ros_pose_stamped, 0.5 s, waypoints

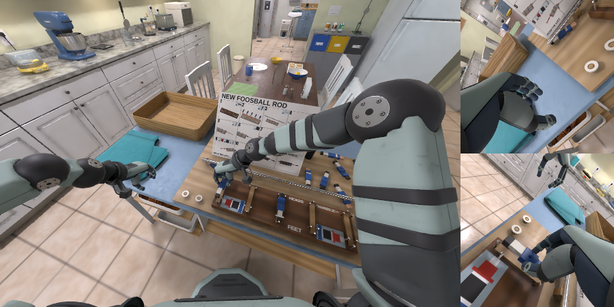R 443 21 910, -19 7 -98, 34 94 0, 10, tips 14 24 104, 12 56 105, 6 38 53, -8 36 47. L 438 289 938, -1 0 -100, -94 35 1, 38, tips 12 -14 104, 18 -65 105, 3 -65 105, -10 -65 102. Base. Camera 134 0 1412, 68 -2 -74, -2 -100 0
right_pose: {position: {x: 0.4429, y: 0.0211, z: 0.9102}, orientation: {x: -0.171, y: -0.980, z: -0.020, w: 0.102}}
right_gripper: {position: 0.0098}
right_thumb: {thumb_x: 0.0137, thumb_y: 0.0244, thumb_z: 0.1040}
right_index: {index_x: 0.0125, index_y: 0.0555, index_z: 0.1048}
right_middle: {middle_x: 0.0056, middle_y: 0.0381, middle_z: 0.0530}
right_ring: {ring_x: -0.0084, ring_y: 0.0359, ring_z: 0.0471}
left_pose: {position: {x: 0.4377, y: 0.2889, z: 0.9385}, orientation: {x: 0.572, y: -0.821, z: -0.003, w: 0.003}}
left_gripper: {position: 0.0383}
left_thumb: {thumb_x: 0.0124, thumb_y: -0.0140, thumb_z: 0.1044}
left_index: {index_x: 0.0176, index_y: -0.0650, index_z: 0.1049}
left_middle: {middle_x: 0.0035, middle_y: -0.0648, middle_z: 0.1053}
left_ring: {ring_x: -0.0104, ring_y: -0.0650, ring_z: 0.1022}
base: {forward: 0.0000, left: 0.0000, turn_left: 0.000}

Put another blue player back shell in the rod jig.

right_pose: {position: {x: 0.4413, y: 0.0223, z: 0.8961}, orientation: {x: -0.170, y: -0.981, z: -0.032, w: 0.086}}
right_gripper: {position: 0.0000}
right_thumb: {thumb_x: 0.0152, thumb_y: 0.0389, thumb_z: 0.0993}
right_index: {index_x: 0.0151, index_y: 0.0416, index_z: 0.1007}
right_middle: {middle_x: 0.0056, middle_y: 0.0381, middle_z: 0.0529}
right_ring: {ring_x: -0.0084, ring_y: 0.0359, ring_z: 0.0470}
left_pose: {position: {x: 0.4375, y: 0.2886, z: 0.9386}, orientation: {x: 0.572, y: -0.821, z: -0.003, w: 0.003}}
left_gripper: {position: 0.0385}
left_thumb: {thumb_x: 0.0123, thumb_y: -0.0137, thumb_z: 0.1045}
left_index: {index_x: 0.0176, index_y: -0.0651, index_z: 0.1049}
left_middle: {middle_x: 0.0035, middle_y: -0.0648, middle_z: 0.1054}
left_ring: {ring_x: -0.0104, ring_y: -0.0648, ring_z: 0.1022}
base: {forward: -0.0002, left: 0.0001, turn_left: 0.000}
